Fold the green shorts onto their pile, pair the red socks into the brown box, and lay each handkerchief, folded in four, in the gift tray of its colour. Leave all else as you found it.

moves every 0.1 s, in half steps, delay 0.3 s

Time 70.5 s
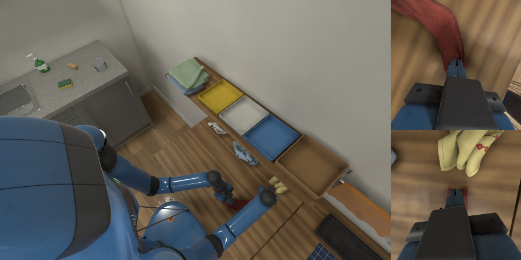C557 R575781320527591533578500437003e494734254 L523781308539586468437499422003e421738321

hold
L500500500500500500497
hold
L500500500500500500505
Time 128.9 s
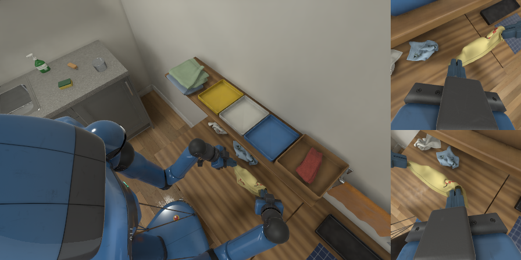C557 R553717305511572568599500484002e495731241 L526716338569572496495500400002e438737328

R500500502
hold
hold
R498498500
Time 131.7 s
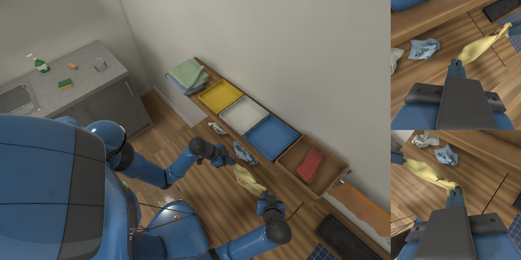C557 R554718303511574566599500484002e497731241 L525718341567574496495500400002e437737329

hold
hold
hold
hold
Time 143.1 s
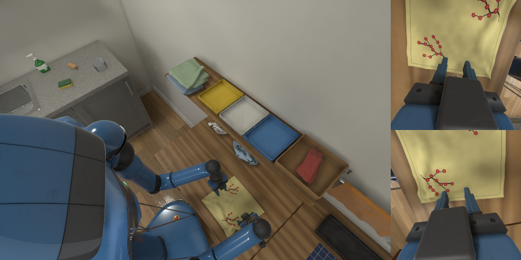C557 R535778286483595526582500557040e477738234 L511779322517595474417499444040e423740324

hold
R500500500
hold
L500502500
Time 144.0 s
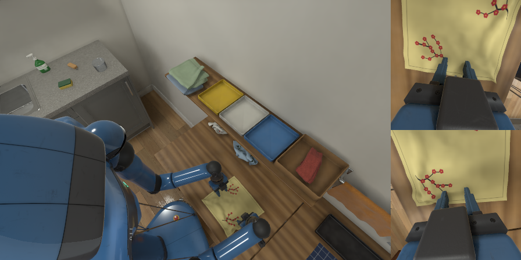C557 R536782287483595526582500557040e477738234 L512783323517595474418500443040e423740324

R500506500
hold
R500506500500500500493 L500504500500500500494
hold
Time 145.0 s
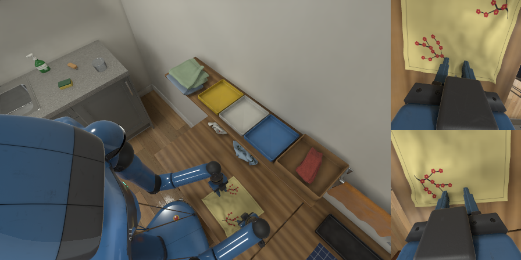C557 R536783287483595526582500557033e476738234 L511783323518595474418500443034e423740324

L500506500500500500497
hold
R500506500500500500504 L500504500
hold
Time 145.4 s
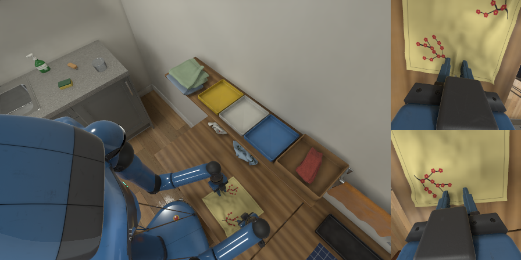C557 R536783287483595526582500557034e476738234 L511783323518595474418500443027e423740324

R500504500500500500493 L500504500500500502496
hold
L502506500500500500497
hold
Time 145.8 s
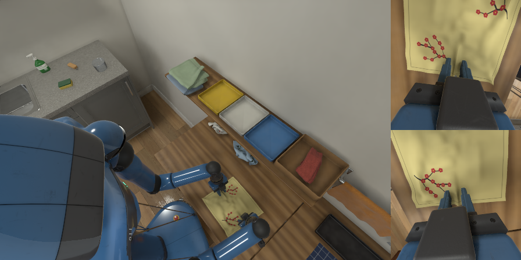C557 R536783287483595526582499557027e476738234 L511783323518595474418500443025e423740324

R500506500 L500504500
hold
R500506500500500500493 L500504500500500500496
R500504500
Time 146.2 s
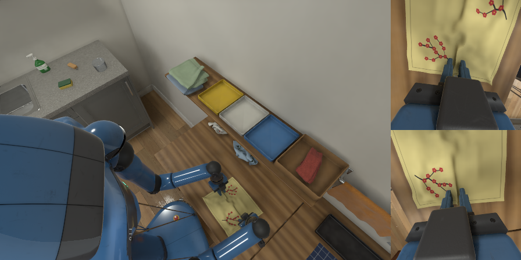C557 R536783287483595526582499557020e476738234 L511783323518595474418500443018e423740324

L500506500500500500497
hold
R500506500500500500495 L500504500500500500497
hold
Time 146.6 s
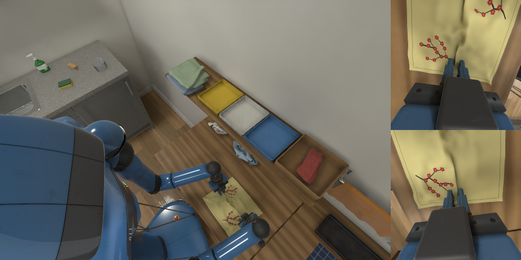C557 R536783287483595526582499557013e476738234 L511783323518595474418500443014e423740324

L500504500500500502497
R500504500 L500506500
R500504500500500502495
hold
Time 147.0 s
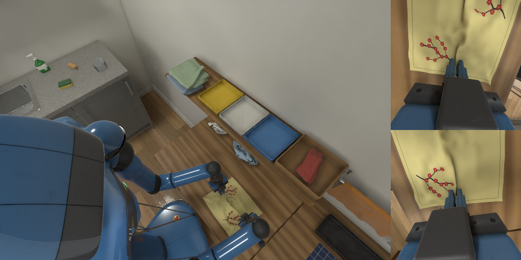C557 R536783287483595526582499557008e476738234 L511783323518595475418500443009e423740324

L500504500
R500506500
hold
hold
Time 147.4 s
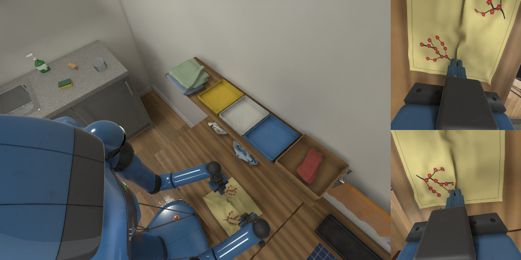C557 R536783287483595526582500557002e477738234 L511783323517595474418500443003e423740324

R500504500
hold
L500506500
R500506500
L500504500
hold
R500504500
hold
L500506500
hold
R500506500 L500504500
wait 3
R500504500 L500506500
hold
hold
L500504500
R500506500
hold
hold
R500504500 L500506500
hold
hold
R500506500 L500504500
hold
hold
R500504500
L500506500
hold
R500506500 L500504500
hold
hold
R500504500
L500506500
hold
R500506500
L500504500
hold
R500504500
hold
L500506500
R500506500
L500504500
hold
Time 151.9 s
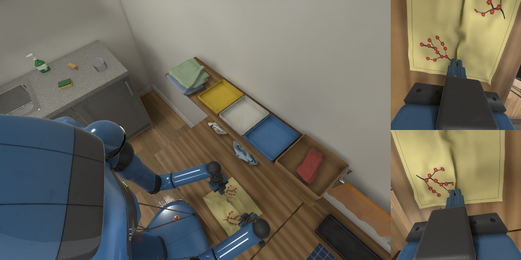C557 R536783287483595526582500557002e477738234 L511783323517595474418500443003e423740324

R500504500
L500506500
hold
R500506500 L500504500
hold
hold
R500504500
L500506500
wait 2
R500498500500500498500 L502498500500500498500
R500490500503500496500 L502490500503498496500
R502476502505498493500 L502476500505498493500
R502466502505498491500 L502464502508498489500
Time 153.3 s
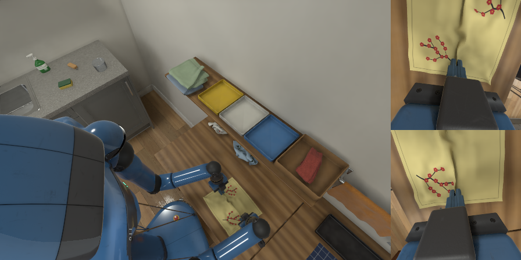C557 R536783287483595526582500557002e477738234 L511783323517595475418500443003e423740324

R502460502508498489500 L502458502508498487500
R505456505510498487500 L502456502508498487500
R509454507510496485500 L503456504510498487500
R509456509510496485500 L505456507512496487500
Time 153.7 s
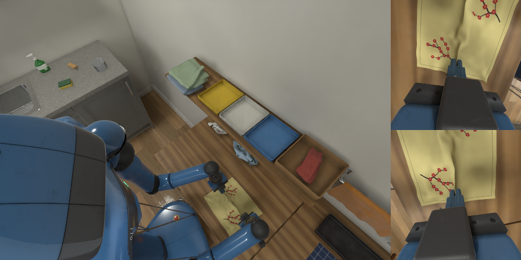C557 R536777287488595529582493557002e475738233 L512777323524595479419508442002e421740324

R510460517510496487500 L505458511512494485500
R511462524512494487500 L504460517510494487500
R512464530512492487500 L505464523510494487500
R512468532510494487500 L505468527510494487500
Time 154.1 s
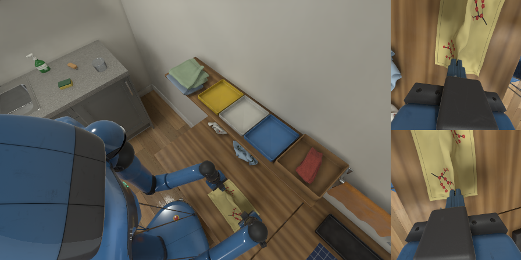C557 R538767289498593536579479558002e473739232 L513767324534593487422520441002e418740323

R513470536509494489500 L504472529509494489500
R513472538509494489500 L506472529509494489500
R515476538509494489500 L506476531509494489500
R513478540509494489500 L506478531508492489500
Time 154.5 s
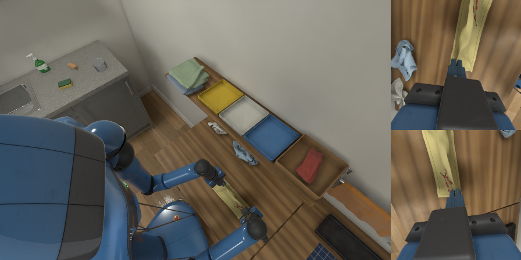C557 R541760295504590543573468560002e474738233 L514760330543590496427532440002e416740323

R513480540509492491500 L506482531507492491500
R513482540507492493500 L506484533507494493500
R515486542507494493500 L504486533507494493500
R515488542507494493500 L506488533507492493500
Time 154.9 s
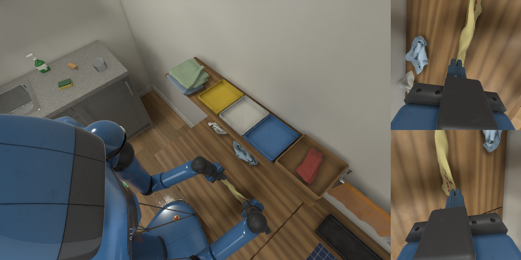C557 R544755304509586550567458561002e477738236 L515754336550586504433542438002e415740323

R515496536507492491500 L508496529509492493500
R514506528509492491500 L509508523509492491500
R510524515507496493500 L506524515507496493500
R505536505505500495500 L503536506505498495500
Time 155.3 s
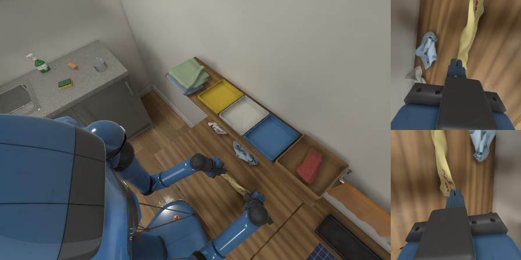C557 R547752313511583555561451562002e481736239 L516752344554583511439548438002e415740323

R495536493507500495500 L495536495507500495500
R486530482509500493500 L484532484507500493500
R479524475507500493500 L477526475507500493500
R473520472507500493500 L473520472507500493500
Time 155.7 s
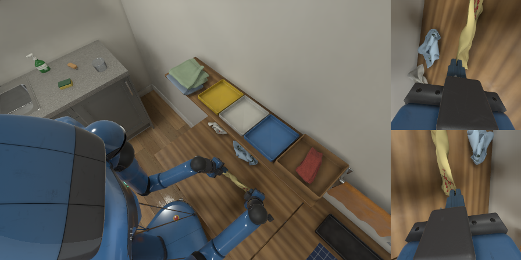C557 R549758316513580559557445561002e480737239 L518758346558580517443554438002e411740322

R473522472507500495500 L475520473507500493500
R475526475505500495500 L475524475505500495500
R477526475505500495500 L477526475505500495500
R477526475507500495500 L477526475505500495500
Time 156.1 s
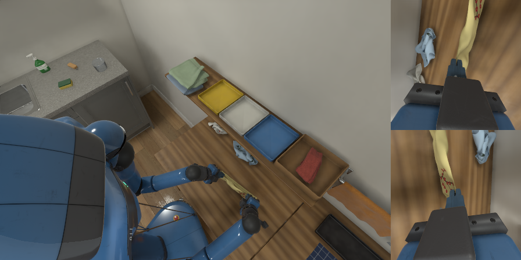C557 R544763311517576563554439558002e471739232 L513763341562576521446561442002e400739322

R477526477507500495500 L477526475505500495500
R477526477505500495500 L475526475505502495500
R477526477505500495500 L477526475505502495500
R477528475505502495500 L477526475507500495500
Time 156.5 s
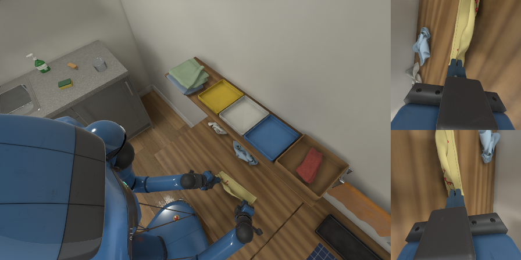C557 R539769305520572567552435555002e461740226 L507769336565572524449565444002e391736324

R477526475507502495500 L477524475507500495500
R477524475507500495500 L475524475505500495500
R477522475507500495500 L477522477505500495500
R477520477505500495500 L481520477505500495500
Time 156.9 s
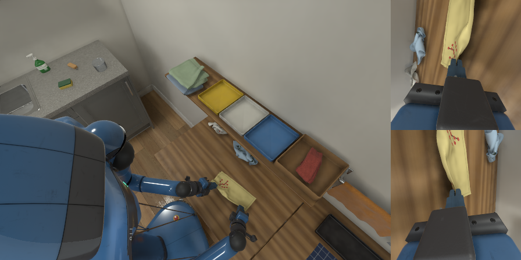C557 R534775300523569569549431553002e452739220 L502775330568568527451570448002e385734329

R484514482503500496500 L484514482504500497500
R491510489503500496500 L489510489
R495506495
L498500498
